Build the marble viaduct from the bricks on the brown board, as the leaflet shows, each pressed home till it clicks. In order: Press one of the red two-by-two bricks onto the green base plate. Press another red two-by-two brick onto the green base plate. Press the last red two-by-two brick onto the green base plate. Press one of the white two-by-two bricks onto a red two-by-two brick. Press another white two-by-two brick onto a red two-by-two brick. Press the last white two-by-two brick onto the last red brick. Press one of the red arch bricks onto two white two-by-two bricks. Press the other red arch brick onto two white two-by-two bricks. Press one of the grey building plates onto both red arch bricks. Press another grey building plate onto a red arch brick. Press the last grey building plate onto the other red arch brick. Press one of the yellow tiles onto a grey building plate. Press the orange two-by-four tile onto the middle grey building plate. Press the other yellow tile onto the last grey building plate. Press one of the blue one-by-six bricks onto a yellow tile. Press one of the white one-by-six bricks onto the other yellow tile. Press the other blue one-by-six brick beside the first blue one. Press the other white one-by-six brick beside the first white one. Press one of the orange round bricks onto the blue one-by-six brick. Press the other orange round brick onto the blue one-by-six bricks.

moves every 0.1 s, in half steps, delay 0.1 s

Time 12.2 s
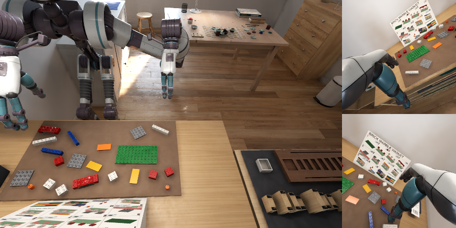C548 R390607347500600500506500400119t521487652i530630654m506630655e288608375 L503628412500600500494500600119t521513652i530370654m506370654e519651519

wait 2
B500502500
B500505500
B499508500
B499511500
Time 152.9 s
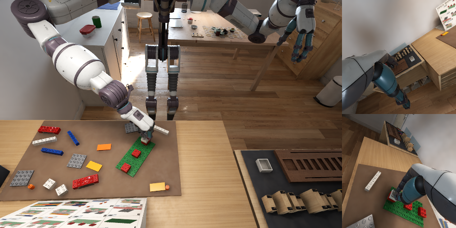C548 R480665364500600500588500453000t522546654i524569655m509554592e369568434 L639583430500600500494500600119t521513652i530370654m506370654e656606537

Rt499502499i500497499
R500504500t500506498i501493498m500500498
R500508500t501510497i502490497m500499496
R500510500t501511497i502489497
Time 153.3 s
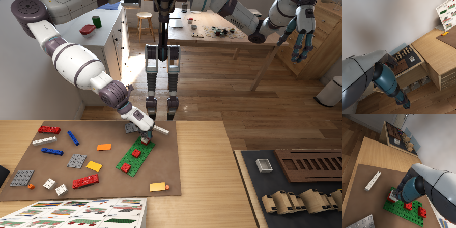C548 R480665364500600500588500453000t521549653i525565655m509554592e369568434 L639583430500600500494500600119t521513652i530370654m506370654e656606537

R500512500t501510497m500500496
R500516502t500507498i500493498m500500496
R498518502i501493498m500500496
R498518500t501505499i501496499m500501497
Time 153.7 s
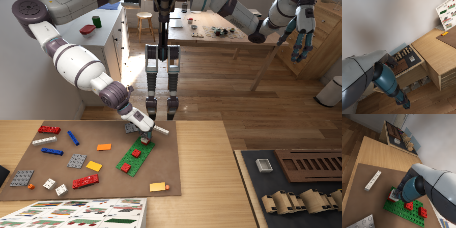C548 R480666364500600500588500453000t521549653i525564655m509554587e369569433 L639583430500600500494500600119t521513652i530370654m506370654e656606537

R498520498m500501500
Rm500501502
Ri500496499
Rm500500503
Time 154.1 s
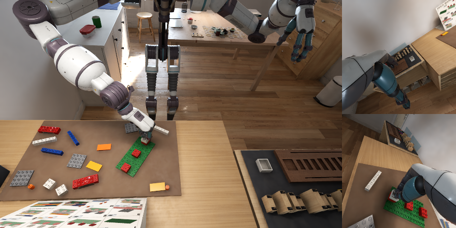C548 R480666364500600500588500453000t521550653i526565655m509555585e369569433 L639583431500600500494500600119t521513652i530370654m506370654e656606537

hold
R496514501i501495499m500500502
R496506501t501505498i501494498m500500502
R498500498t501507498i501492498
R498494498t502514495i503484494m500500499
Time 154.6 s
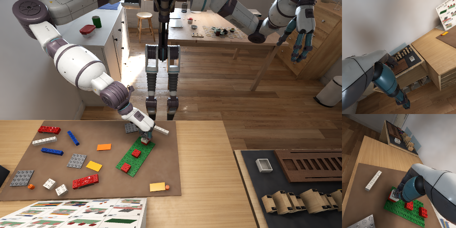C548 R480666364499600500588500453000t521551653i525566656m509555588e369569433 L639583430500600500494500600119t521513652i530370654m506370654e656606537

R498488500t502517494i503481493m500500496
R500484502t501502500i500501500m500500497
R500486502i499502501m500500501
R500494500m500500504
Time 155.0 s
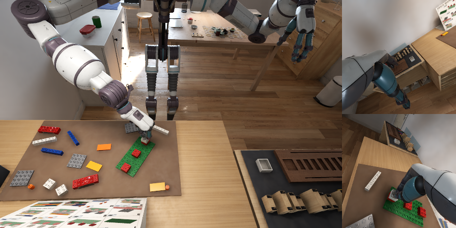C548 R479664364500600500588500453000t521549654i525563654m509555586e368569434 L639583430500600500494500600119t521513652i530370654m506370654e656606537

Rt501504499m500500505
Rt502514496i502487496m500500502
Rt502515495i503485495m500500498
Rt502512496i502488496m500500496
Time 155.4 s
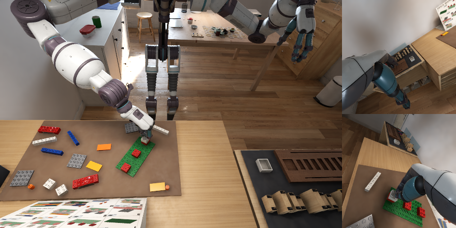C548 R479664364500600500588500453000t521551654i525566656m509554591e368568434 L639583430500600500494500600119t521513652i530370654m506370654e656606537

Rt501501500i499500500m500500499
Ri499501500m500500502
Rm500500504
Rt501503499
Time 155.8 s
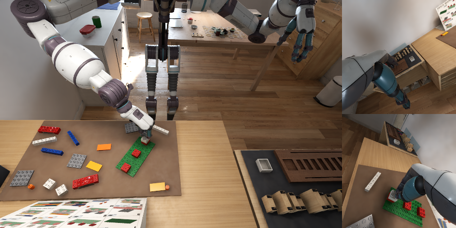C548 R479663364500600500588500453000t520549654i525565655m509554588e368568434 L639583430500600500494500600119t521513652i530370654m506370654e656606537

hold
Rm499500501
hold
Rm500500501
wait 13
R489494489500502500500
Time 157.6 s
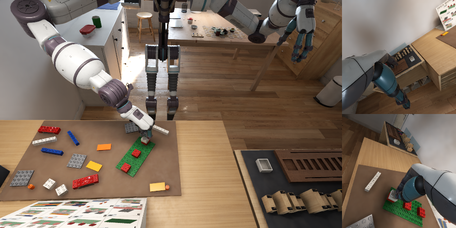C548 R479664364500600500588500453000t520548654i525564655m509554593e368568434 L639583430500600500494500600119t521513652i530370654m506370654e656606537

R473488477500504500500t501500500i499504501
R450492460500508500500t501491500i498513501e485490510
R429502447500510500500t501483500i498517500e483494512
R415504436500510500500t501483499i498518499e484500514
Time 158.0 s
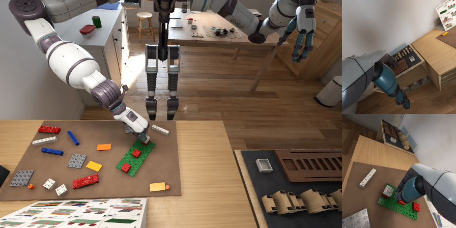C548 R472662358500600500586500449000t521544654i524571656m509554593e366567435 L639583430500600500494500600119t521513652i530370654m506370654e656606537

R415502432500512500500t500489499e488504514
R413506435500512500500e491508511
R413510437500512500500e493510509
R413508433500512500500e497512504
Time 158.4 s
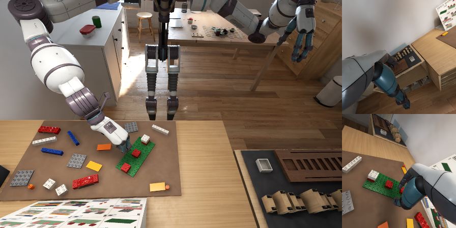C548 R453663344500600501582500443019t521530653i523585655m509554593e364568438 L639583430500600500494500600119t521513652i530370654m506370654e656606537

R412506431498512500500e502514500
R412508431498512502500e508514497
R413508435500512502500e511516493
R415508434498512500500e515516490
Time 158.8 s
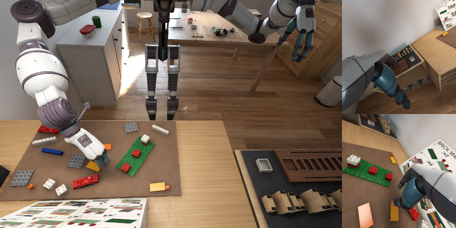C548 R437665331501600501577500436020t521530653i523586655m509554593e364571438 L639583430500600500494500600119t521513652i530370654m506370654e656606537

R413508435498512500500e521518487
R412504431498512502500e530518480
R415510434500512502500e537522475
R424516441498510502500e541524473
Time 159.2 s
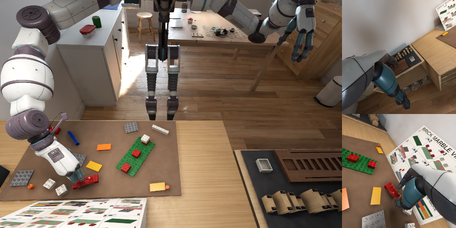C548 R416666315501600501571500429020t521530653i523586655m509554593e369575435 L639583430500600500494500600119t521513652i530370654m506370654e656606537

R435514446498508502500e545520472
R455518462498506502500
R475526479498504502500
R491518491
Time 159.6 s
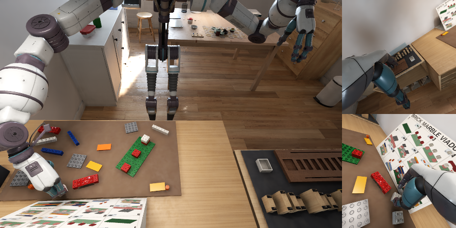C548 R404670306501600501567500426020t521530653i523586655m509554593e378581429 L639583430500600500494500600119t521513652i530370654m506370654e656606537

R498510498
hold
R500504500
hold
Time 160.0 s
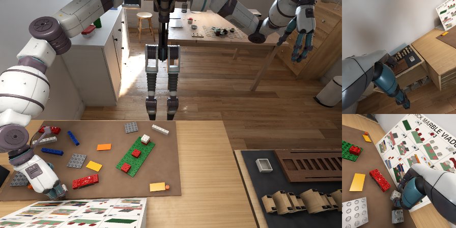C548 R403672305501600500567500425020t521530653i523586655m509554593e380582429 L639583430500600500494500600119t521513652i530370654m506370654e656606537

hold
hold
hold
R496512499
R492524497502498500500
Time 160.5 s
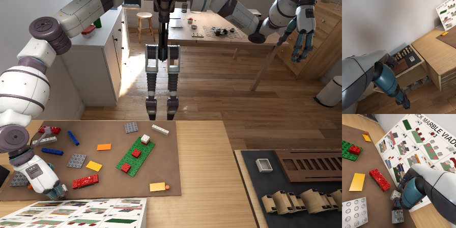C548 R403672305500600500567500425020t521530653i523586655m509554593e380583429 L639583430500600500494500600119t521513652i530370654m506370654e656606537

R496528499
R500518498
R500510500
hold
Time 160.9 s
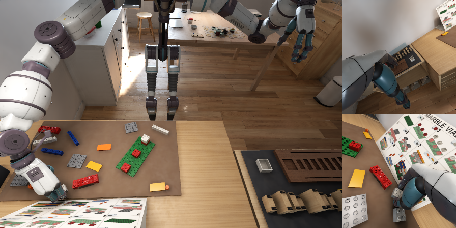C548 R402677304501600501567500426020t521530653i523586655m509554593e385586427 L639583430500600500494500600119t521513652i530370654m506370654e656606537

R498502500
hold
hold
hold
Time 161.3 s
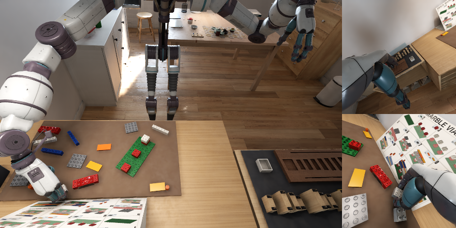C548 R402677304501600501567500426020t521530653i523586655m509554593e385586427 L639583430500600500494500600119t521513652i530370654m506370654e656606537

Rt500502500i500498500
Rt500505500i501494500
Rt500505500
Rt500505500i501494500
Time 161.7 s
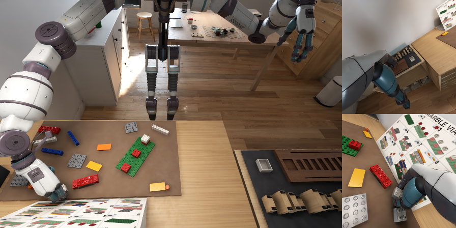C548 R402678304500600501567500426018t521531653i523585655m509554593e385586427 L639583430500600500494500600119t521513652i530370654m506370654e656606537

Rt500502499i500497499
Rt500505498i500494498m500500497
Rm500499496
Rt501507499i501494499
Rm500500496
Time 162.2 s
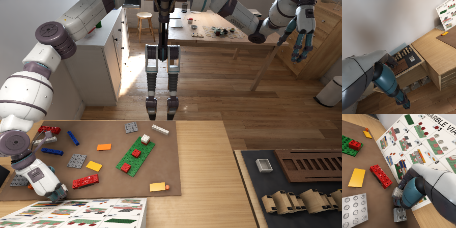C548 R402678304500600501567500426014t521533653i523581655m509554590e385586427 L639583430500600500494500600119t521513652i530370654m506370654e656606537

hold
Rt501506499m500500496
R500498500m500500496
R500484502
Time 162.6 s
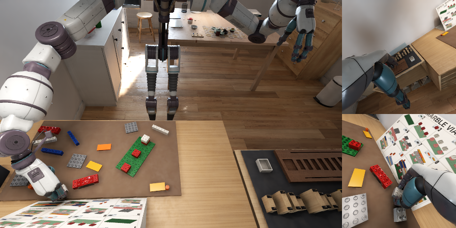C548 R402678304500600501567500426014t521534653i523581655m509554587e385586427 L639583430500600500494500600119t521513652i530370654m506370654e656606537

R502466504
R520450512498498500500m500501498e458462516
R542448525500494500500e448458521
R564462540500490500500e451466525
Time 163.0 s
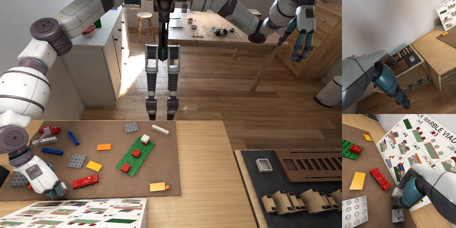C548 R402673305500600501567500426014t521534653i523581655m509554583e380582429 L639583430500600500494500600119t521513652i530370654m506370654e656606537

R581488552502488498500e461480523
R589492551500488498500
R590498553502486498500
R592500553502486498500
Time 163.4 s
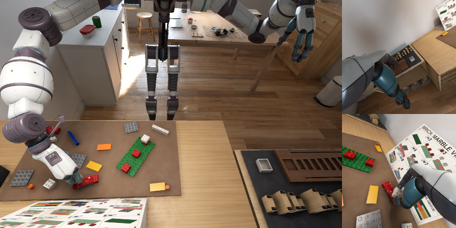C548 R419666315500600500573500432014t522534653i523581655m509555582e370576434 L639583430500600500494500600119t521513652i530370654m506370654e656606537

R590498553502488498500e492488503
R592496553500488498500e496484501
R592496555500486500500e500488498
R590500555502486500500e503494494
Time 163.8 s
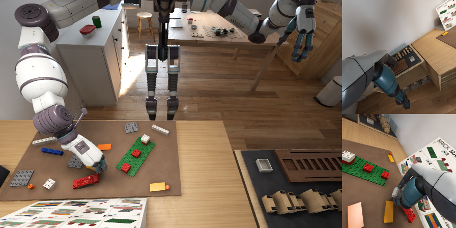C548 R438666327500600500579500439014t522534653i523581655m509555582e368573435 L639583430500600500494500600119t521513652i530370654m506370654e656606537

R588500553502488498500e507494491
R585498547502488498500e511494491
R581494546500488498500e513494488
R568504546502490500500
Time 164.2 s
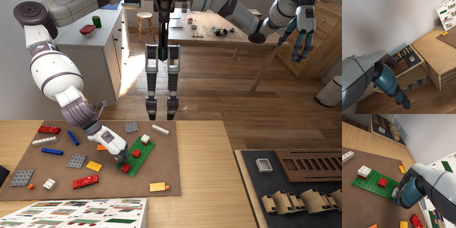C548 R457665338500600500584500446014t522534653i523581655m509555582e369571433 L639583430500600500494500600119t521513652i530370654m506370654e656606537

R555504535502492500500
R539506521500494498500
R524516515
R511516507502498500500
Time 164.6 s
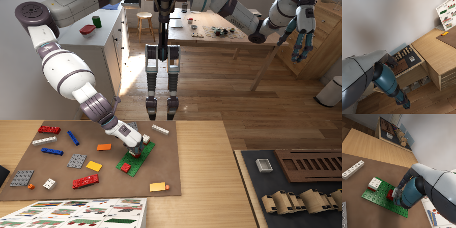C548 R470666345500600500588500452014t522534653i523581655m509555582e372571431 L639583430500600500494500600119t521513652i530370654m506370654e656606537

R504510501
R500506500
hold
hold
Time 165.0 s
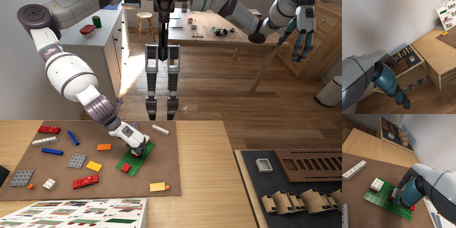C548 R471669346500600501588500453014t522534653i523581655m509555582e373573431 L639583430500600500494500600119t521513652i530370654m506370654e656606537

R500500498
R500502498
hold
hold
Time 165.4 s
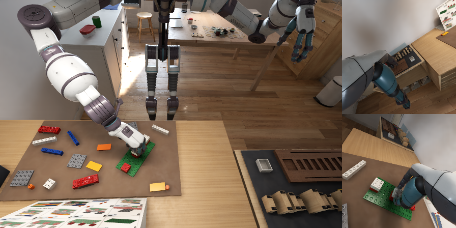C548 R471669346500600501588500453014t522534653i523581655m509555582e373573431 L639583430500600500494500600119t521513652i530370654m506370654e656606537

hold
R498502500498500500500
R496506501496500501500
hold
hold
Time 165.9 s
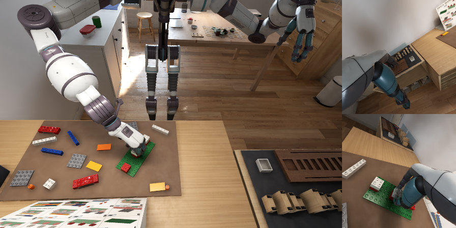C548 R471670346500600499588500453014t522534653i523581655m509555582e373573431 L639583430500600500494500600119t521513652i530370654m506370654e656606537

R500502500
R500506500
R500506500
R498504500
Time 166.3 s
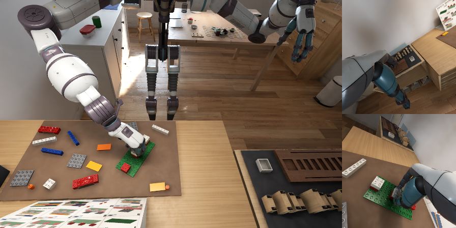C548 R471670346500600499588499453014t522534653i523581655m509555582e373574431 L639583430500600500494500600119t521513652i530370654m506370654e656606537

hold
hold
R500504500
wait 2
R500502500t500503499i500497499
R500500500t500499500i500499500
R500498500i500501500
R500494500
R500488500t500499500i500501500e498488500
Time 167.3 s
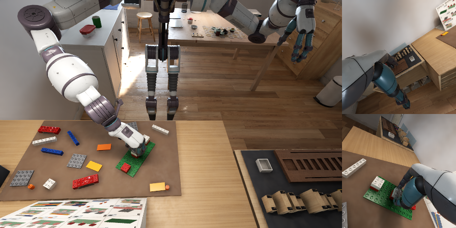C548 R471670346500600499588500453016t521532653i523582655m509555582e373574431 L639583430500600500494500600119t521513652i530370654m506370654e656606537

R500478500i500501500e496484501
R500472500t500497500i499503500e494484501
R501474504t500498500m500499503e494488501
R500484502t500499500m500499507e496492501
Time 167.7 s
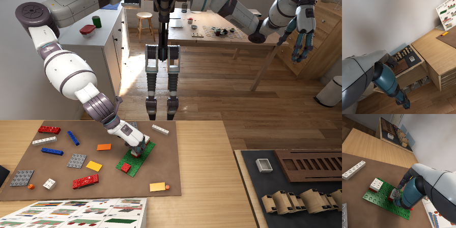C548 R470666346500600499588499453018t521531653i523584655m509555582e372571431 L639583430500600500494500600119t521513652i530370654m506370654e656606537

Rm500500507e500496500
Rm500500503
Rm500500503
Rt500502500i500496499m499500505
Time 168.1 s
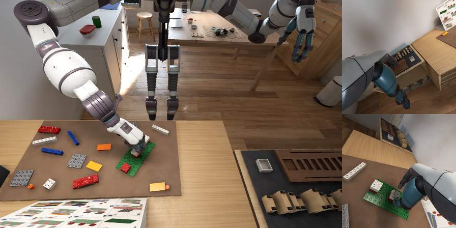C548 R470664347500600499588500453020t521530653i522586655m509555588e371570432 L639583430500600500494500600119t521513652i530370654m506370654e656606537

Rt500505500i501493499
Ri501494500
R500500498t500504500i500496500
Rt500504500i500496500
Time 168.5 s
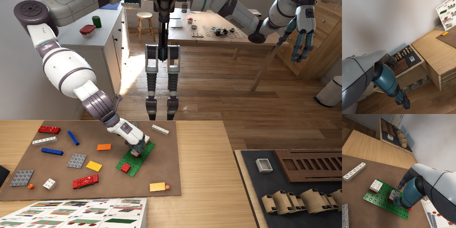C548 R470664347500600499588500453015t521533653i523581655m508554593e371570432 L639583430500600500494500600119t521513652i530370654m506370654e656606537

Ri500495500
R500502500502498500500t500504500
Rt500504500i501495500
R500502498500500500500t500504500i501495500
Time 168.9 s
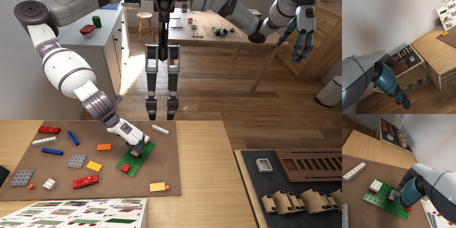C548 R470664346500600500588500453007t521538653i524576655m508554593e372570431 L639583430500600500494500600119t521513652i530370654m506370654e656606537

Rt500504500i501495500
Rt500504500i500495500
Rt500504500i500495500
Rt500504500i501495500
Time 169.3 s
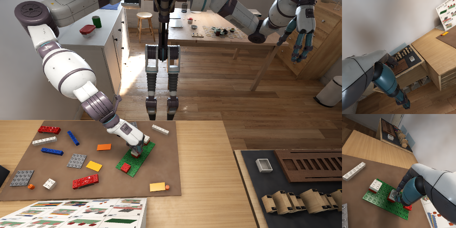C548 R470665346500600500588500453000t522543653i525570655m508554593e372570431 L639583430500600500494500600119t521513652i530370654m506370654e656606537

Rt500504500
Rt499504500
Rt500504500i500499500
Rt500503500
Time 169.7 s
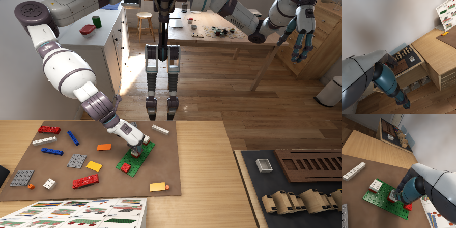C548 R470665346500600500588500453000t522547653i525566655m508554593e372570431 L639583430500600500494500600119t521513652i530370654m506370654e656606537

Rt500504499i500495499m500500499
Rt501507497i501491497m501499496
Rt501510496i502489496
Rt501510497m500500496
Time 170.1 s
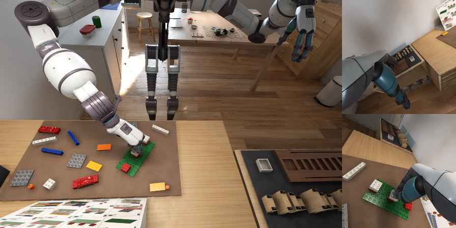C548 R470665346500600500588500453000t521549653i525564655m509554591e372570431 L639583430500600500494500600119t521513652i530370654m506370654e656606537

R500504500m500500496
R500506500m500500496
R500508500m500500496
R500510500m500500496
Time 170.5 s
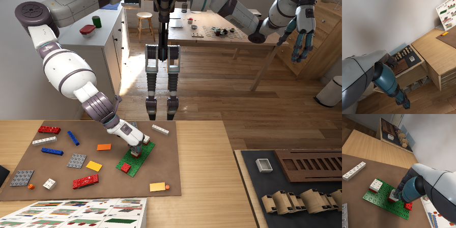C548 R470665346500600500588500453000t521549653i526564655m509554586e372571431 L639583430500600500494500600119t521513652i530370654m506370654e656606537

R500514500m500500496
R498516500m500500496
R498518502
R498516502m500501498
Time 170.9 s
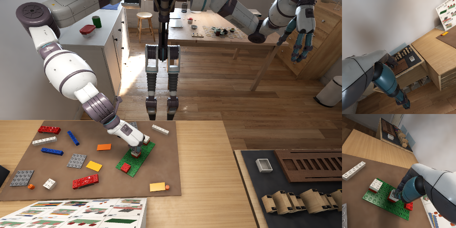C548 R471666346501600500588499453000t521549653i526564655m509554581e372572431 L639583430500600500494500600119t521513652i530370654m506370654e656606537

Rm500502498
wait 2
R498522502
R498526502
R498526502
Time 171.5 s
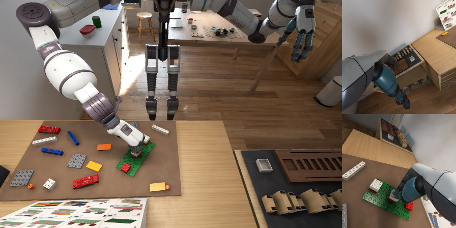C548 R471666346501600499588499453000t521549653i526563655m509556579e372572431 L639583430500600500494500600119t521513652i530370654m506370654e656606537

hold
R498526502
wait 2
R498514502t502517494i502485494m500499501
R498502502t503525490i504477490
